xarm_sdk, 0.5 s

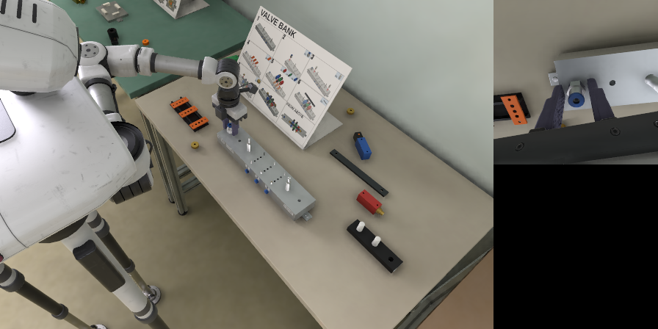R 618 135 57, 0 0 -100, 12 -99 0, 33. Base. Camera 180 -537 937, 36 48 -80, 80 -60 0
arm.set_servo_cartesian([617.8, 134.6, 56.5, 179.9, 0.2, 6.8])
arm.set_gripper_position(252)
base.move(0.0, 0.0, 0.0)

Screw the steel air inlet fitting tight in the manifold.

arm.set_servo_cartesian([617.9, 134.7, 56.4, 179.9, 0.2, 68.4])
base.move(-0.1, 0.0, 0.0)
